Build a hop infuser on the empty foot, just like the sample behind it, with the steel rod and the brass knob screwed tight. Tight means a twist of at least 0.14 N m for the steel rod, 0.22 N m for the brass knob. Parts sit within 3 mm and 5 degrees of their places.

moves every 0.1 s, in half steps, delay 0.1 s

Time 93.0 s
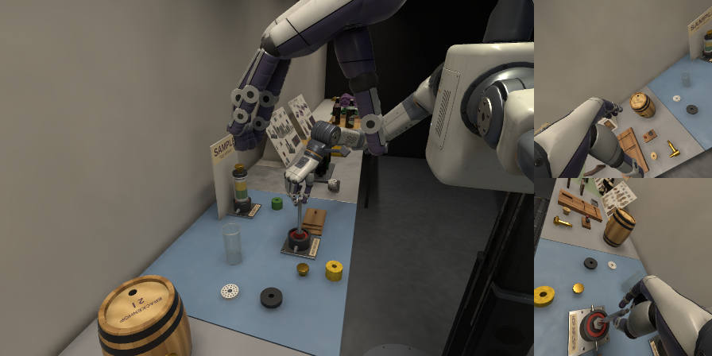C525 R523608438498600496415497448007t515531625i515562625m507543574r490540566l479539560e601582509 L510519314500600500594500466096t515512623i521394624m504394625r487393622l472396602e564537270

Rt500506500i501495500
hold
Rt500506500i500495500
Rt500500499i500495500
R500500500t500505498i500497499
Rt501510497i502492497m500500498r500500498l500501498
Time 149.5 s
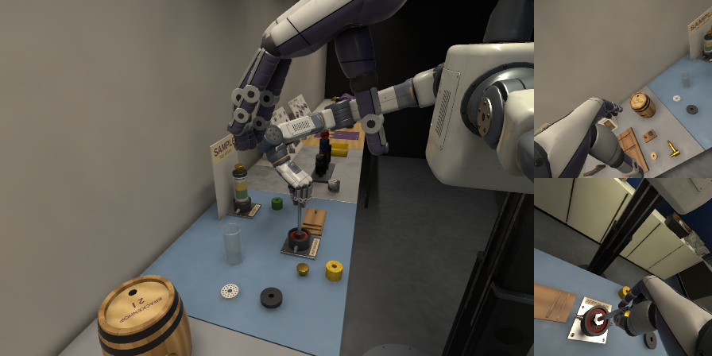C525 R522609439499600500582501443001t515536625i516561626m507543574r490540566l479539559e564555497 L510519314500600500594500466096t515512623i521394624m504394625r487393622l472396602e564537270

R500500500t501509497i502486496m499500499r500500499l500500499
Rt502518492i504477491m500500497r500500497l500500497
Rt503524490i505473488l501500497
Rm500500497r500500497
Rt502517493i502481492m500500497r500500497l501501498
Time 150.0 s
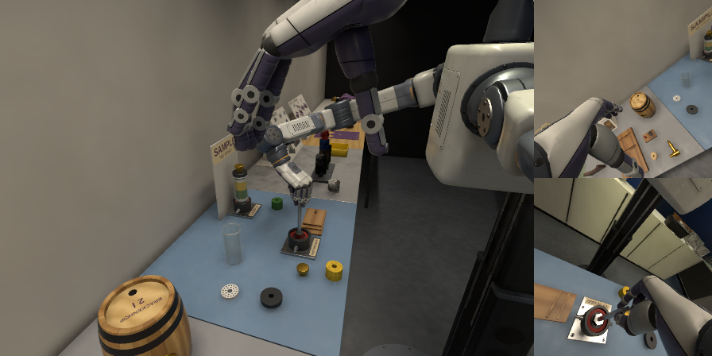C525 R523610439499600500582501443000t515537624i516558626m507543571r490540563l479539557e564555497 L510519314500600500594500466096t515512623i521394624m504394625r487393622l472396602e564537270

Rt501514495i503484494m500500497l500500498
Rt501512496i502486495m500500497r500500497l500500498
Rt501510497i501488496m500500497r500500497l500500498
R500500500500508500500t501512496i501486495m500500497l500501498
R500498500500522500500t502511497i502487496m500500497r500501498l500501498
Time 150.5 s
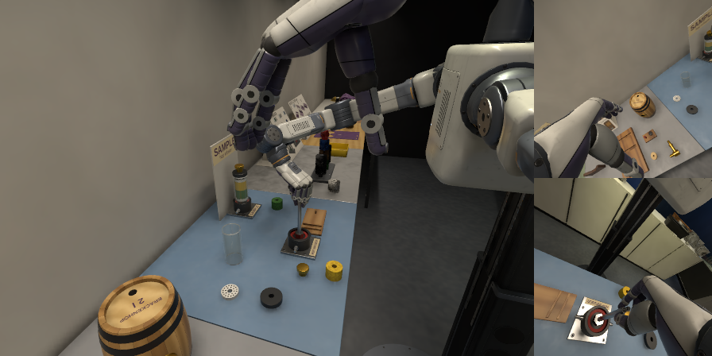C525 R523609439499600500581501442000t515537624i516558626m507543566r490540559l479540553e565555498 L511519314500600500594500466096t515512623i521394624m504394625r487393622l472396602e564537270

R500498500500542500500l500501498
R500498500500562500500t502511496m500501498r500501499
R500498500499572502500t502512496r499501499l500501499e547512550
R499500502499578502500t503513496i502487495m500501499
R499500502499578502500t504515495i502484494r500501499
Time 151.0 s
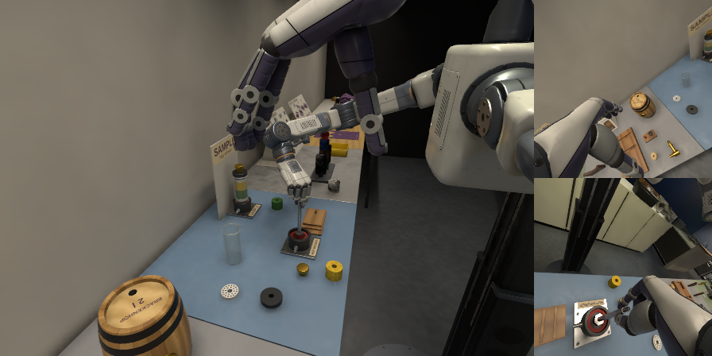C525 R523609439499600501540501409000t514537624i517558626m507544563r490541557l478542551e574558508 L511519314500600500594500466096t515512623i521394624m504394625r487393622l472396602e564538270

R499500502500578500500t504518493i502482492r500502499
R499500502500576500500t504520492i502479491e549502541
R499500502499576502500t505522491i504477490
R497498500499578502500t505524489i505475488
R497498500499578502500
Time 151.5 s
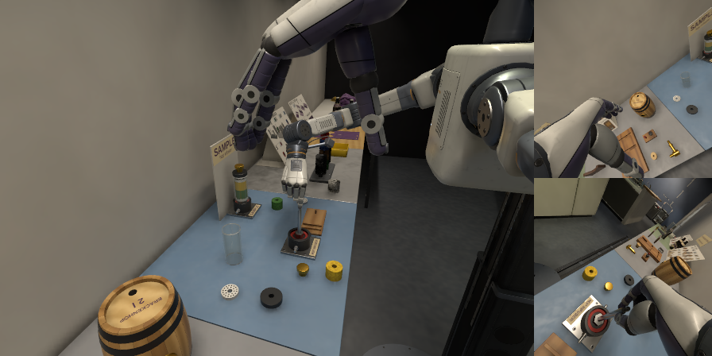C525 R523609439500600501473501404000t515537624i516558626m507545563r490543556l478542551e586559518 L511519314500600500594500466096t515512623i521394624m504394625r487393622l472396602e564537270

R497500500500578500500i505475489
R497500500500576500500
R497500500500576500500
R497500500500578500500
R497500500500578500500
